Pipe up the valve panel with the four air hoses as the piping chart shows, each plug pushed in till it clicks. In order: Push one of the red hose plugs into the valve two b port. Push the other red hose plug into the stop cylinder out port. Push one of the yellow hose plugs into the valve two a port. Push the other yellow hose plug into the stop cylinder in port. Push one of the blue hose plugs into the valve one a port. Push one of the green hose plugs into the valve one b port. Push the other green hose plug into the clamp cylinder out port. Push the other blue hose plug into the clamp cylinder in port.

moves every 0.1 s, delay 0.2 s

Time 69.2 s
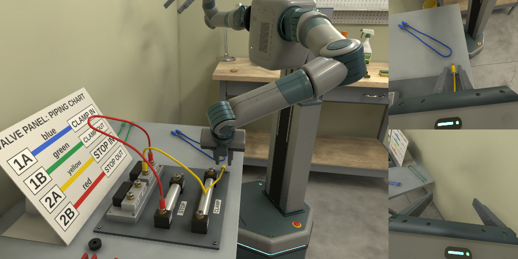C524 R469519682432564464443484580128e532537763 L524631468509583555599500484028e595541443

L501507503
hold
L501501501
hold
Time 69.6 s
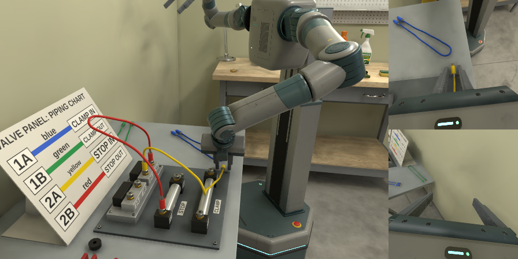C524 R469519682432564464443484580128e532537763 L524635470509583555599500484028e594542443

L501500500500500500472
hold
hold
hold
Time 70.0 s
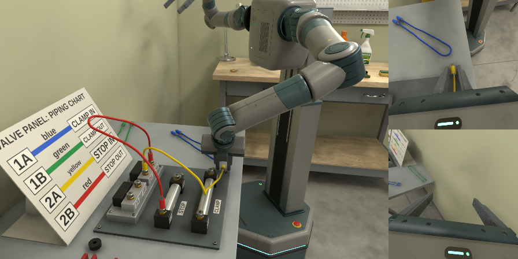C524 R469519682432564464443484580128e532537763 L524636470509583554599500484013e594542443

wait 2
L500491498
L499483496499500500500e501492499
L495471488497500502500e504486498
L491463481493501504500e505480497
L486455470486503509500
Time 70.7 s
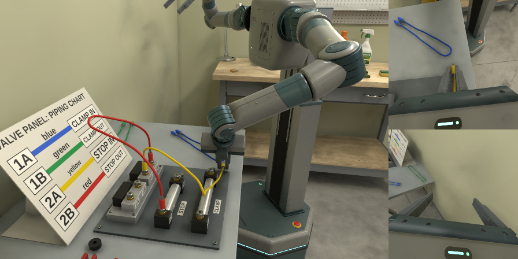C524 R469519682432564464443484580128e532537763 L524632469508584554599500484013e595541443

L481449461479505513500
L477445454473506515500
L475446452470507516500
L474449452469507515500
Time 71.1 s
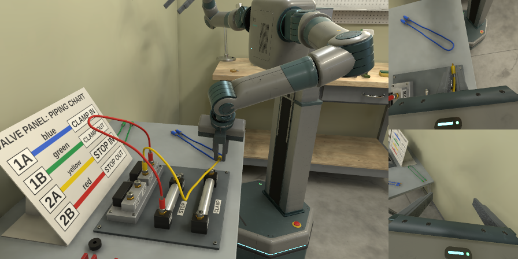C524 R469519682432564464443484580128e532537763 L518618458500593537597508479013e600533442

L474454455468508515500
L476461460467508514500
L477469466466508513500
L479479473466507512500
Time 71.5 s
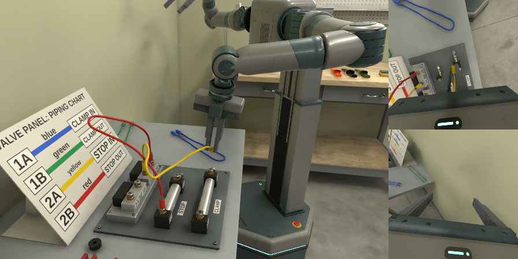C524 R469519682432564464443484580128e532537763 L510603444486599506593515467013e604528441

L480488479466507511500
L480498485465507510500
L479508491465507509500
L475518497466506508500
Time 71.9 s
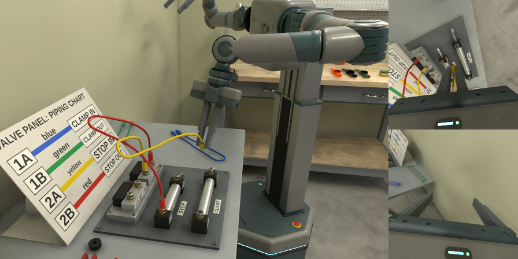C524 R469519682432564464443484580128e532537763 L503599436474592472589511455013e605528441

L471527501469505507500e460516503
L468530504478504505500
L468529506487503503500
L472523506
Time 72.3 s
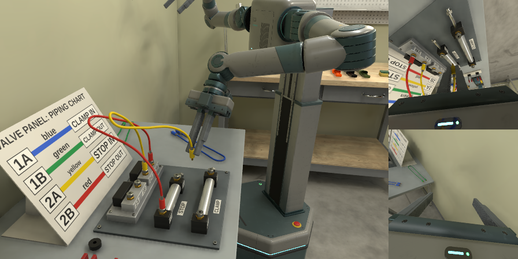C524 R469519682432564464443484580128e532537763 L495606435465576445585501448013e595532442

L478516505
L486509503
hold
hold
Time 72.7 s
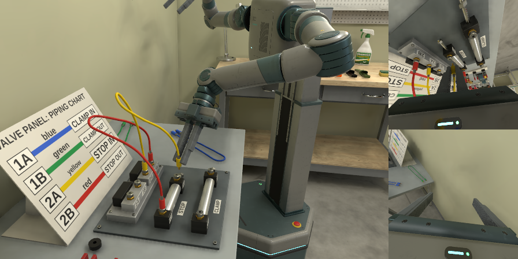C524 R469519682432564464443484580128e532537763 L487612437464573442585500447013e585536444

L499500501
hold
hold
L501499500
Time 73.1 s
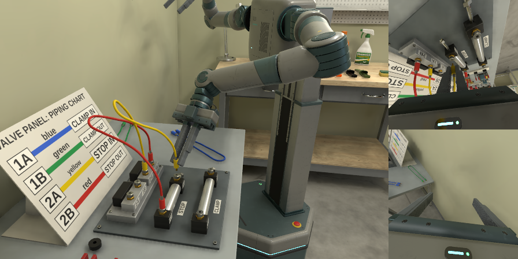C524 R469519682432564464443484580128e532537763 L486613437463573442585500447013e584536444

hold
hold
hold
hold
hold
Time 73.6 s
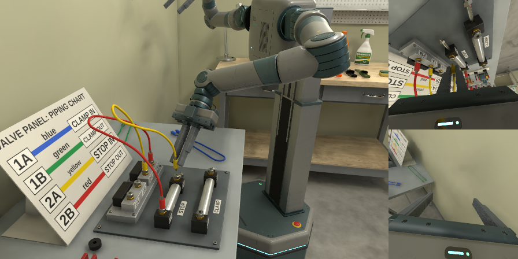C524 R469519682432564464443484580128e532537763 L486613437463573442585500447013e584536444

hold
hold
hold
L501502500499500501500
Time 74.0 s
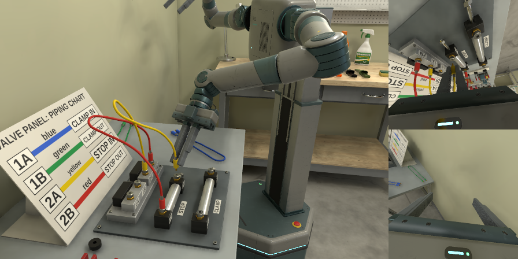C524 R469519682432564464443484580128e532537763 L486613437463573442585500447013e584536444

L502504500
L502507500
L502507500
L501506500
L501506500
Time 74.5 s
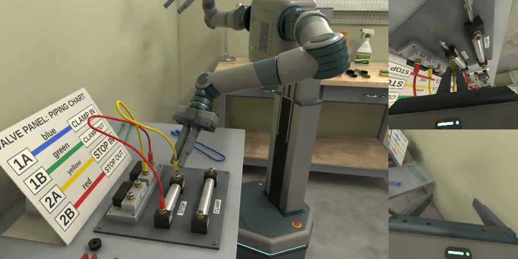C524 R469519682432564464443484580128e532537763 L486615437463572441585500447013e584537444

L501506501
L501506501
L501504500
hold
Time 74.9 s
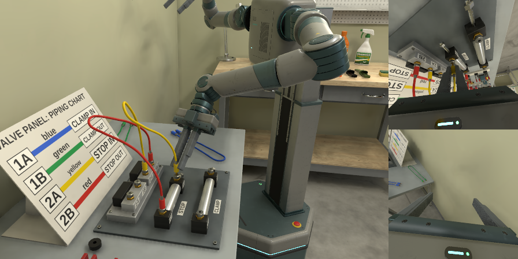C524 R469519682432564464443484580128e532537763 L486617437463572441585500447013e584538444

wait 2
L502505500
L502510500501499499500
L502514501
L502517501502500498500
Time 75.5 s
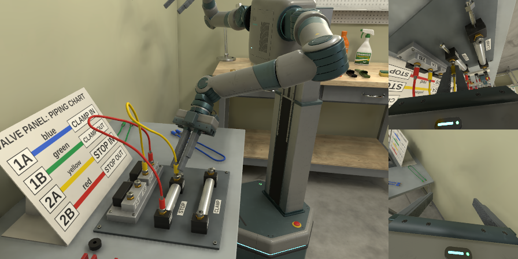C524 R469519682432564464443484580128e532537763 L486617437463572441585500447013e583539444

L503515501
hold
hold
hold
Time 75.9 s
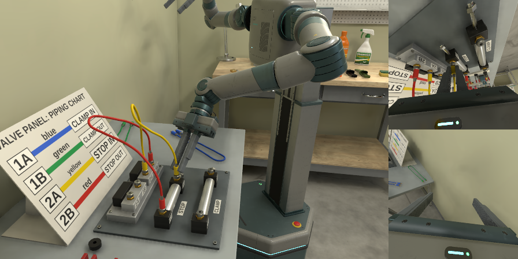C524 R470519682432564464443484580128e532537763 L486619437463571441585500447013e583540445

hold
L503510501503500498500
hold
L503507501
L503503501
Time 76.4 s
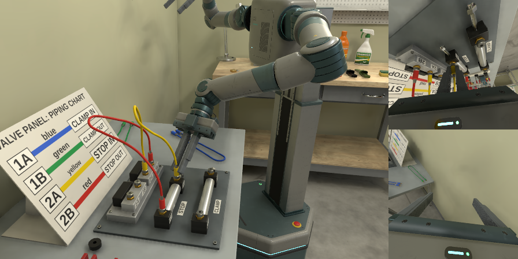C524 R469519682432564464443484580128e532537763 L486620437463571441585500447013e583540445

L503501501
L502500501
L502500501502500499515
hold
hold
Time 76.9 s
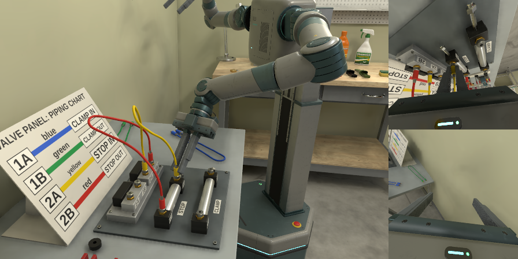C524 R469519682432564464443484580128e532537763 L486620437464573442585500447025e583539444

hold
L503495502
L506490507
L509482513
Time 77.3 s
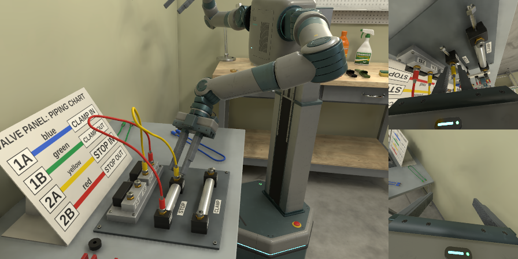C524 R469519682432564464443484580128e532537763 L486620437464573442585500447028e583539444

L513473520
L517464528
L521457535501500501500e509483497
L521458541507497504500
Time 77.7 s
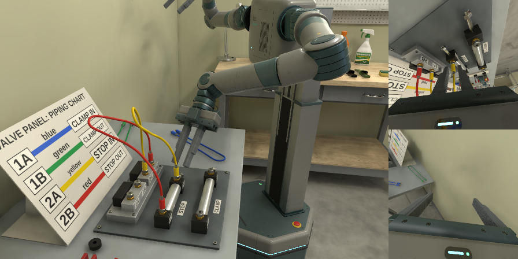C524 R469519682432564464443484580128e532537763 L490613442464573442585500447028e586537444

L516464544515494508500
L510474546522491512500
L504482548526489513500
L500488550529488513500
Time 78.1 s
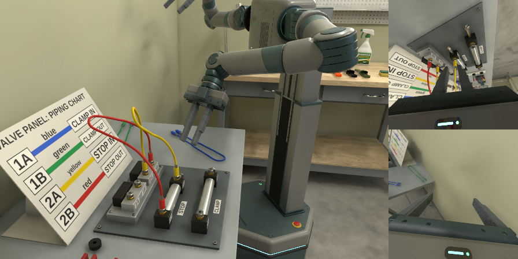C524 R469519682432564464443484580128e532537763 L495601456461577450587512452028e590532443

L497492553530487512500
L495496555531487511500
L494499557531487510500e499501500
L493502559531486509500
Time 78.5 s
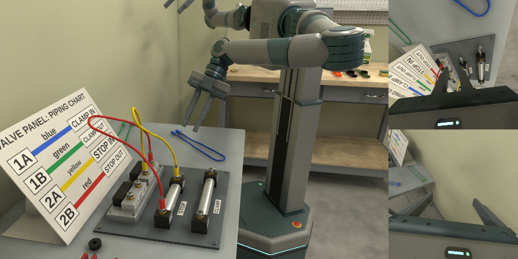C524 R469519682432564464443484580128e532537763 L494598471456584469589536471028e592532442

L491504561532486507500
L490506562532486505500
L489508563532486504500
L488511562532486502500
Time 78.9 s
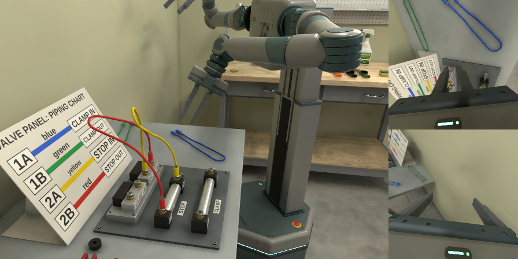C524 R469519682432564464443484580128e532537763 L492599490452587491588548499028e590534443

L488514561532486501500e483515504
L488516559533487499500
L489518556533487498500
L489520553532487496500
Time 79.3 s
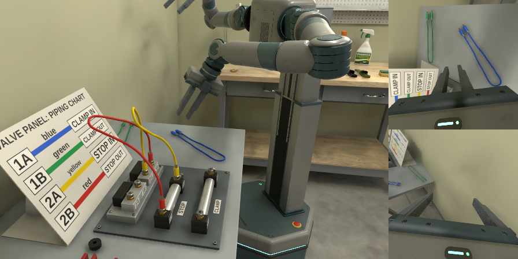C524 R469519682432564464443484580128e532537763 L488603509451586513585544529028e584538444

L489523550532487495500
L489525546532488494500
L490527542531489493500
L492529536528490492500
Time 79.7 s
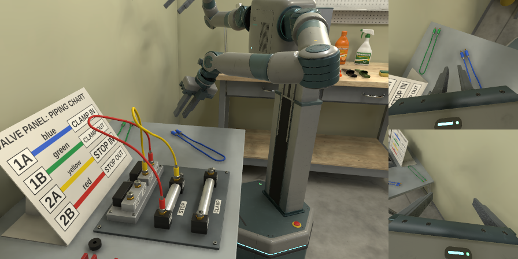C524 R469519682432564464443484580128e532537763 L484610525452580535581526553028e580546446

L493531529523492493500e490525509
L494530522516495495500
L496526514509497497500
L498519508
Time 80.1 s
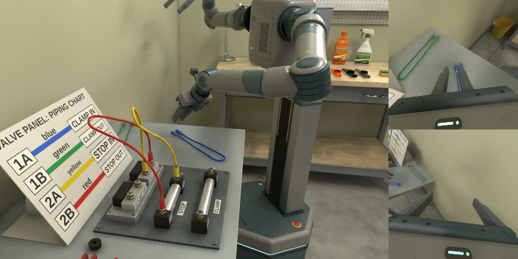C524 R469519682432564464443484580128e532537763 L481620535454573551577503564028e577554449

L500511504502499500500
L501506502
hold
hold
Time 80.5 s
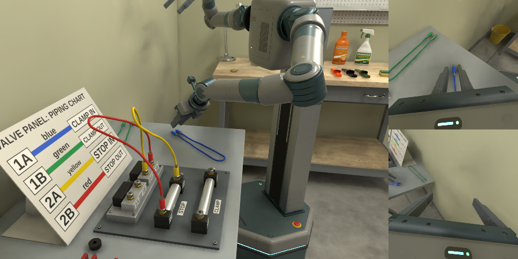C524 R469519682432564464443484580128e532537763 L481625538454571553576500565028e576558450

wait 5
L501499499
hold
hold
hold
L494500505498500498500
L488501511495501496500
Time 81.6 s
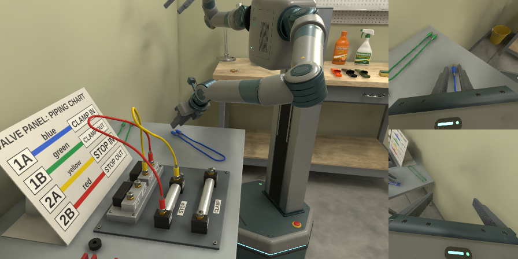C524 R469519682432564464443484580128e532537763 L480625537454571553576500565028e576558450

L483503515490501492500
L483505515486502489500
L486507512483502486500
L489509509482502485500
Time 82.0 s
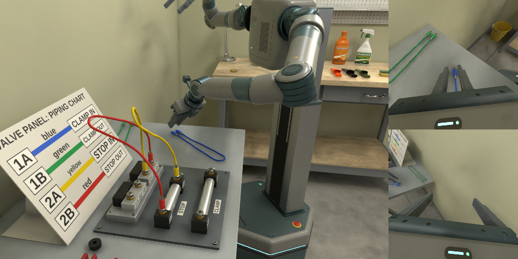C524 R469519682432564464443484581128e532537763 L476626541460578548576500564028e566558454

L492514507485501488500
L494520505489501492500e465499520
L497521503
L498516502497500498500
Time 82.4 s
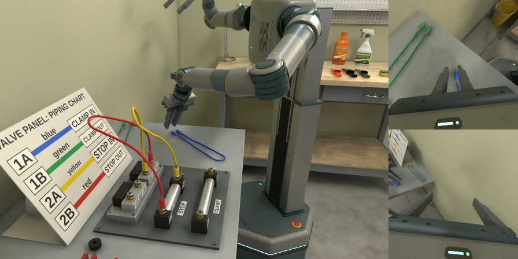C524 R469519682432564464443484581128e532537763 L473631544472589535578500563028e551556461

L500511500
L500505500
L498502497
L495500493
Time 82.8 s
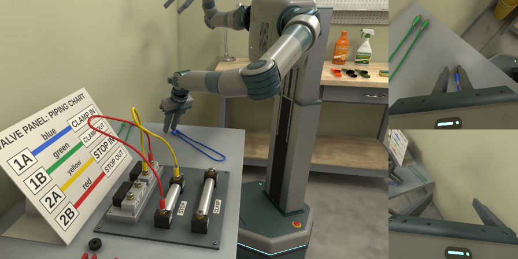C524 R469519682432564464443484580128e532537763 L472635544474591533578500563028e548558463

L491500489
L489499485
L489499486
L492499488
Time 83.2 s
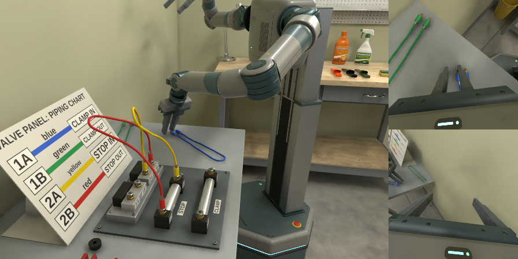C524 R469519682432564464443484580128e532537763 L470635542474591533578500563028e548557463

L497494493
L502489495501500501500
L508482495504500503500
L514479493507500506500
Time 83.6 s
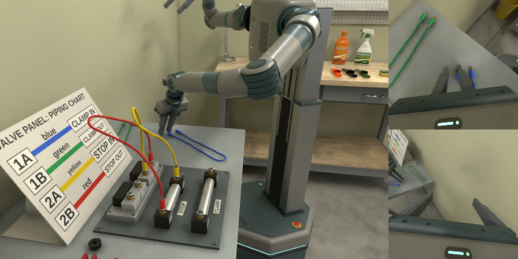C524 R469519682432564464443484580128e532537763 L467634539474591533578500563028e549556463

L519480491512500510500
L520482490515500513500
L519485490515500513500
L516488491514500512500
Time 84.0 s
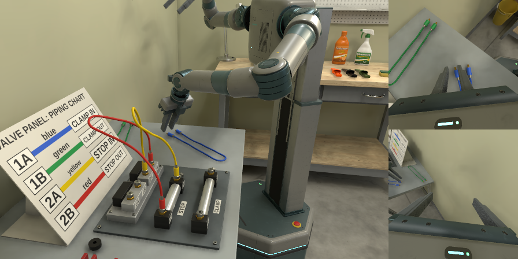C524 R469519682432564464443484580128e532537763 L472628537466585541578500563028e560556456

L512492493511500509500
L508495495508500507500
L505496497505500504500
L504498499
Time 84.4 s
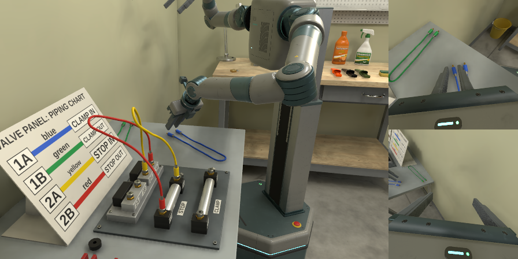C524 R469519682432564464443484580128e532537763 L476626534458574552578500563028e572558451

L503499499502500501500
L502499500
hold
hold
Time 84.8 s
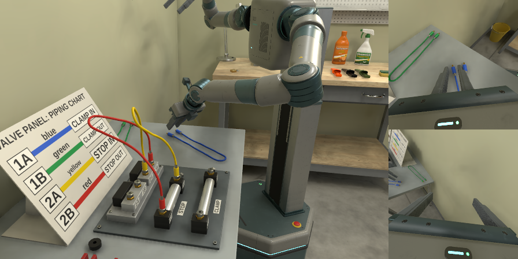C524 R469519682432564464443484580128e532537763 L477625534456572554578500563028e574558451

hold
L501503501500498500495e498499500
L500507502500495501500
L499511503500491501500
L497514504501489501500
